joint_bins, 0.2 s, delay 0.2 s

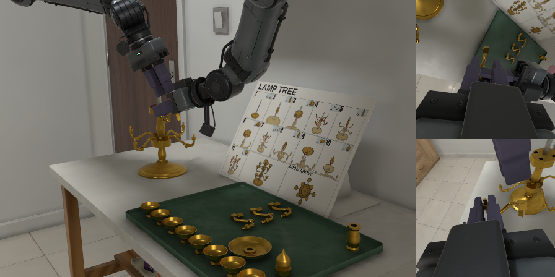R joints 17 34 -68 83 -36 20 6, 272 14 231, -10 92 -38, 99 11 1, 11. L joints 25 39 -72 114 -42 -49 129, 314 44 275, 23 -35 -91, 10 -92 38, 24. Torso joints 760. Base. Camera -497 -855 450, 71 66 -25, 67 -74 -2

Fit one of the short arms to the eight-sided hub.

128 128 128 128 128 128 128 0 126 124 124 118 142 130 117 65 128 128 128 128
